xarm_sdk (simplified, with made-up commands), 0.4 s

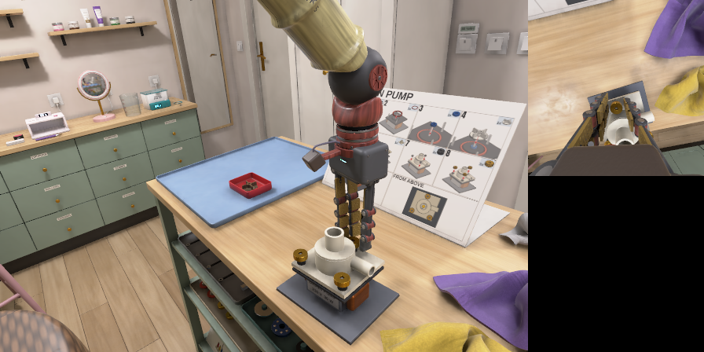R 631 -71 99, 1 0 -100, -24 -97 0, 32. Camera 209 -385 466, 54 73 -42, 77 -63 -11
arm.set_servo_cartesian([630.8, -70.7, 99.4, -180.0, -0.6, -13.9])
arm.set_gripper_position(203)

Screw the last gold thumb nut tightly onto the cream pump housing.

arm.set_servo_cartesian([630.6, -65.2, 99.8, -180.2, -0.4, 18.6])
arm.set_gripper_position(113)
